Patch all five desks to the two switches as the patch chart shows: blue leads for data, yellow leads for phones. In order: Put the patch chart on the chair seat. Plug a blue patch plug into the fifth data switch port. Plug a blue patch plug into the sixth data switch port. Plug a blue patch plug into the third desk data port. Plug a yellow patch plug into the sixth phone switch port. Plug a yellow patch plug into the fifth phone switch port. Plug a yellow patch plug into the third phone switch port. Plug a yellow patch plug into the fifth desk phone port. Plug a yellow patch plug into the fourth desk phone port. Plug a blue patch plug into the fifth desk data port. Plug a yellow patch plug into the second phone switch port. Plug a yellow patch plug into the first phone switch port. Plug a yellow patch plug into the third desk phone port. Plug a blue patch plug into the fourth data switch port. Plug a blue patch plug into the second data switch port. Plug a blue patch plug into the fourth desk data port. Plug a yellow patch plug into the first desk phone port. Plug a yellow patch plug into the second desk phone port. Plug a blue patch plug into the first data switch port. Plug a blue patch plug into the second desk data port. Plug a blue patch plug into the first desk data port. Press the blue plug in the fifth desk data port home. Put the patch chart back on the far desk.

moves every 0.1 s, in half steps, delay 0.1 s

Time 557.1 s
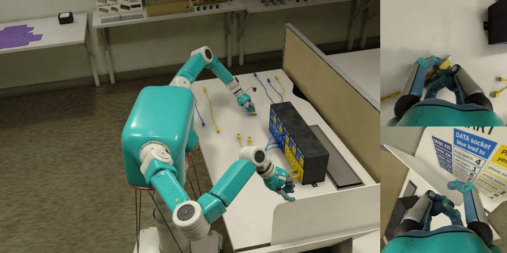C536 R569752488564577492424564509000t500516597i519500623m500484572r482500623e484731445 L569827730553577464564436457000t500483596i512500622m500516569r488500622e498731728

hold
hold
L498470498
L495446493500496500500
L488442467500480500500
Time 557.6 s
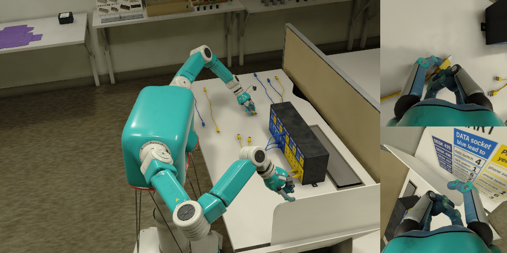C536 R569752488564577492424564509000t500517597i519500623m500484572r482500623e484731445 L569824730554577465564436458000t500483596i512500622m500516569r488500622e497730728

L483456442500466500500
L483472448500470500500
L490486467500482500500
L493494479498488500500
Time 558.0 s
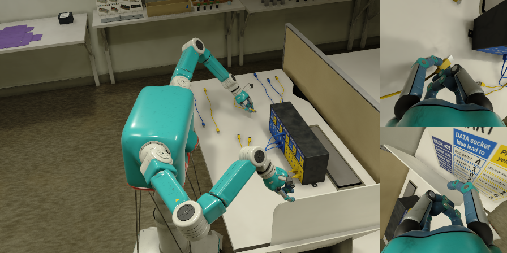C536 R569752488564577492424564509000t500517597i519500623m500484572r482500623e484731445 L566816721560577476571436471000t500483596i512500622m500516569r488500622e487720730

L494494481498490500500
L492494481500490500500
L492496481500488500500
L492496481500488500500e487506506
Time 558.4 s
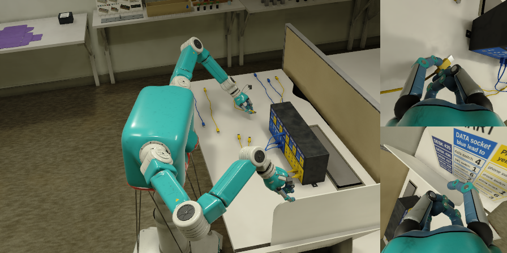C536 R569752488564577492424564509000t500516596i519500623m500484572r482500623e484731445 L564815716561577481573436477000t500483596i512500622m500516569r488500622e485719730

L492496481500488500500e483510506
L494486470500486500500
L504458433500482500500
L512434404500482500500
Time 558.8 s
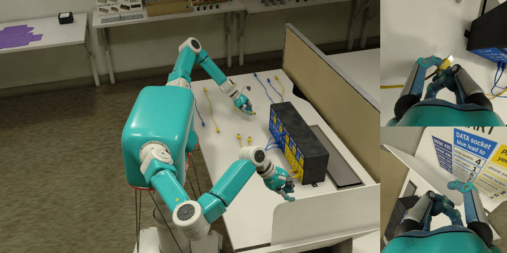C536 R569752488564577492424564509000t500517597i519500623m500484572r482500623e484731445 L563814711562577487575436484000t500483596i512500622m500516569r488500622e483720731

L517426395500484500500
L517434395500486502500
L518446389500486502500
L520460383500484500500
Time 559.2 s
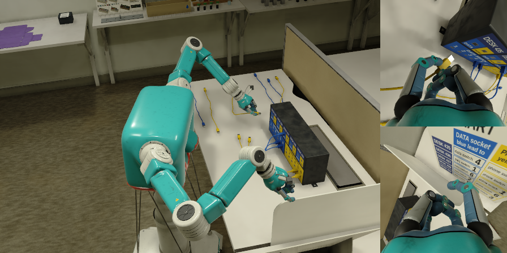C536 R569752488564577492424564509000t500516597i519500623m500484572r482500623e484731445 L567800688563577494577437493000t500483596i512500622m500516569r488500622e485719730

L519472379500482500500
L519480379500482502500
L521486378500482502500
L521488380500482500500
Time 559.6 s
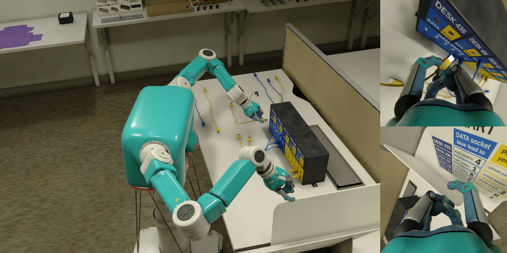C536 R569752488564577492424564509000t500517597i519500623m500484572r482500623e484731445 L572795661562578502578438503000t500483596i512500621m500516569r488500622e503735726

L519492379500482500500
L517494375500482502500e610552378
L516496373500482502500
L516500373500482500500
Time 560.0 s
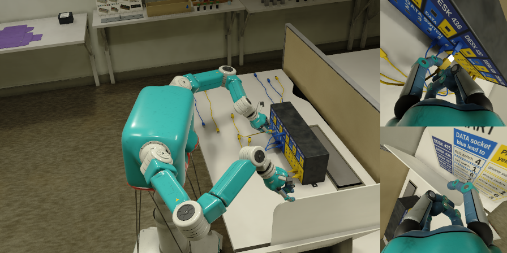C536 R569752488564577492424564509000t500517597i519500623m500484572r482500623e484731445 L576794635561579510577438514000t500483596i512500621m500516569r488500622e528750704

L517516379500480500500
L517538391498480500500
L510574420498482502500
L510594452498486500500
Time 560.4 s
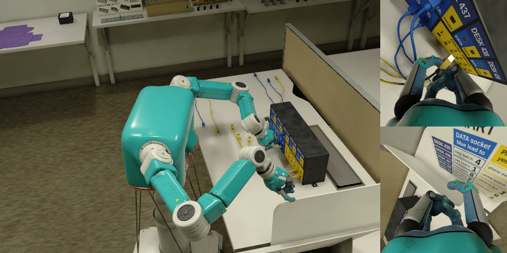C536 R569752488564577492424564509000t500516596i519500623m500484572r482500623e484731445 L580800610558579519575439526000t500483596i512500621m500516569r488500622e541758675

L522586479500490500500
L534564496500494500500
L537536504
L531516506
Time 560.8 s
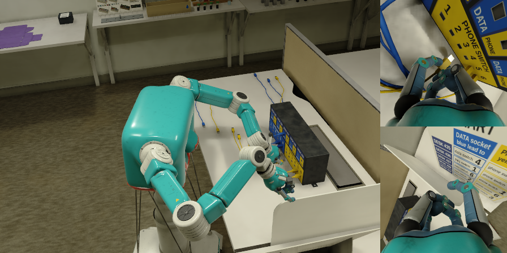C536 R569752488564577492424564509000t500517597i519500623m500484572r482500623e484731445 L586818606556580523573439531000t500483596i512500621m500516569r488500622e540767665

L517502504
hold
hold
hold
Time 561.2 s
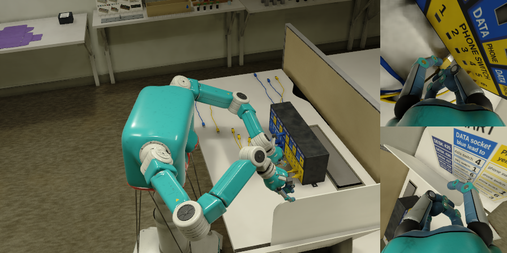C536 R569752488564577492424564509000t500516597i519500623m500484572r482500623e484731445 L589819607556580523573439531000t500483596i511500621m500516569r488500622e540767664

L508494503496506500500
L515494508494510501500
L515496508494508501500
L513496504
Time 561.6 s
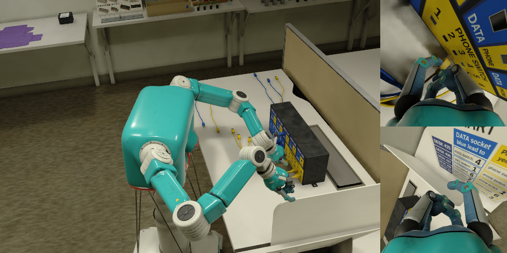C536 R569752488564577492424564509000t500517597i519500623m500484572r482500623e484731445 L591819608557580518575441529000t500483596i511500621m500516569r488500622e540767667

L510496503
L508494503
L506494503
L506496503
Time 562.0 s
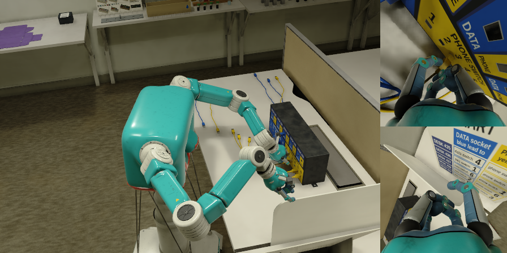C536 R569752488564577492424564509000t500517597i519500623m500484572r482500623e484731445 L594819608557581517575441529000t500483596i511500621m500516569r488500622e540766668

hold
L502496502
hold
L502496502
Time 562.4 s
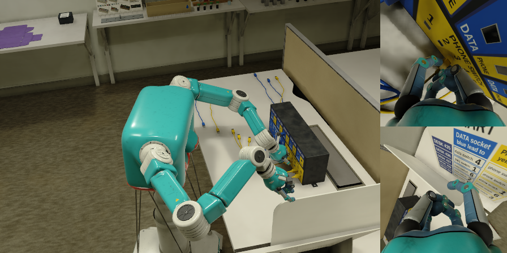C536 R569752488564577492424564509000t500516596i519500623m500484572r482500623e484731445 L594819609557581516575441529000t500483596i511500621m500516569r488500622e540766668

hold
L504496501
L506496503
L510498503
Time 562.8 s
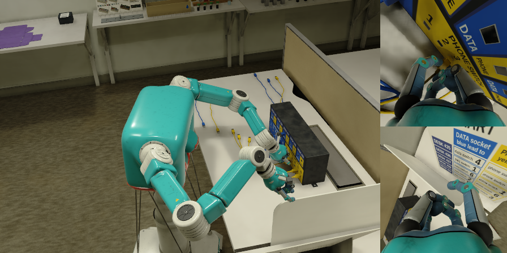C536 R569752488564577492424564509000t500517597i519500623m500484572r482500623e484731445 L594819609557581517575441529000t500483596i511500621m500516569r488500622e540766667

L511498505
L513496504
L515496506
L515498506
